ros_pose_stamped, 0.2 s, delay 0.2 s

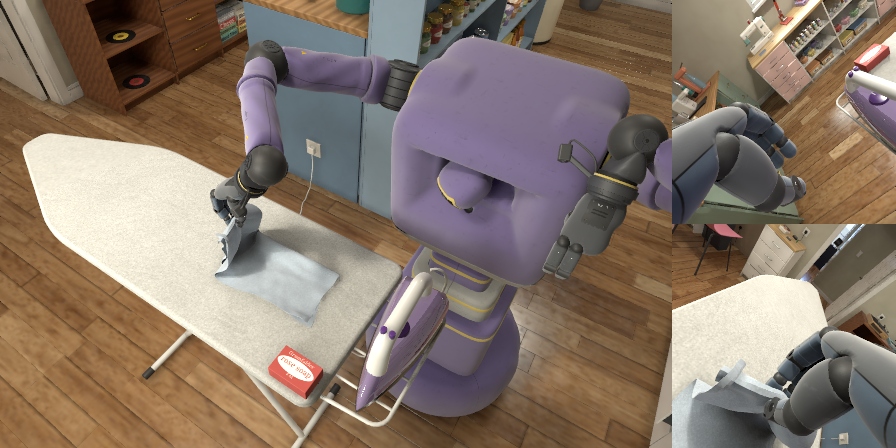R 543 -383 1004, 1 -1 -100, 1 -100 1, 0, tips 17 24 106, 26 38 106, 7 38 106. L 412 201 1139, 0 0 -100, -100 0 0, 21, tips 17 -22 106, 26 -58 106, 7 -58 106. Camera 976 160 1713, -56 -37 -74, -55 83 0
right_pose: {position: {x: 0.5427, y: -0.3835, z: 1.0044}, orientation: {x: 1.000, y: 0.006, z: 0.003, w: 0.003}}
right_gripper: {position: 0.0000}
right_thumb: {thumb_x: 0.0169, thumb_y: 0.0240, thumb_z: 0.1055}
right_index: {index_x: 0.0263, index_y: 0.0385, index_z: 0.1058}
right_middle: {middle_x: 0.0072, middle_y: 0.0385, middle_z: 0.1058}
left_pose: {position: {x: 0.4117, y: 0.2015, z: 1.1389}, orientation: {x: -0.708, y: 0.706, z: 0.002, w: 0.000}}
left_gripper: {position: 0.0208}
left_thumb: {thumb_x: 0.0171, thumb_y: -0.0219, thumb_z: 0.1061}
left_index: {index_x: 0.0263, index_y: -0.0584, index_z: 0.1062}
left_middle: {middle_x: 0.0072, middle_y: -0.0584, middle_z: 0.1062}

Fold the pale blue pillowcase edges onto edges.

right_pose: {position: {x: 0.5455, y: -0.3611, z: 0.9918}, orientation: {x: 1.000, y: 0.006, z: 0.003, w: 0.002}}
right_thumb: {thumb_x: 0.0176, thumb_y: 0.0284, thumb_z: 0.1045}
right_index: {index_x: 0.0263, index_y: 0.0363, index_z: 0.1043}
right_middle: {middle_x: 0.0072, middle_y: 0.0383, middle_z: 0.1053}
left_pose: {position: {x: 0.4116, y: 0.2014, z: 1.1389}, orientation: {x: -0.708, y: 0.706, z: 0.001, w: 0.000}}
left_gripper: {position: 0.0203}
left_thumb: {thumb_x: 0.0173, thumb_y: -0.0219, thumb_z: 0.1061}
